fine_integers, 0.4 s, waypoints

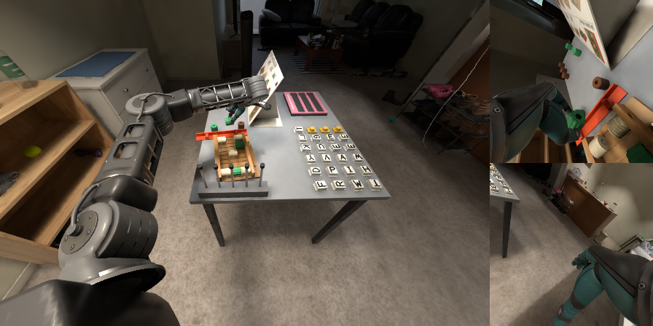R 433 -365 162, 0 0 -100, 100 0 0, 96, tips 15 -12 123, 21 106 124, 4 106 125, -13 107 122. L 434 687 119, -53 12 -84, -27 -96 3, 17, tips 14 -25 124, 15 -69 125, 6 -45 63, -10 -43 55. Base. Head 63 49. Camera 196 70 559, 30 59 -75, 89 -45 0
43298,-36503,16231,-22202,-22217,-3,9600,1494,-1195,12309,2112,10564,12424,395,10618,12530,-1255,10668,12163,43396,68673,11936,-29398,4225,8750,1675,1425,-2515,12383,1469,-6868,12542,632,-4512,6297,-995,-4278,5532,0,0,0,11002,8504

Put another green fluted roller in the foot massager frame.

43279,-36519,16244,-22205,-22216,-1,9600,1493,-1193,12310,2112,10562,12425,393,10616,12531,-1256,10666,12164,42022,65957,8491,-29116,4502,9609,139,1502,-3891,12016,1668,-5484,12214,633,-4442,6274,-991,-4197,5580,1,1,-2,10981,8505
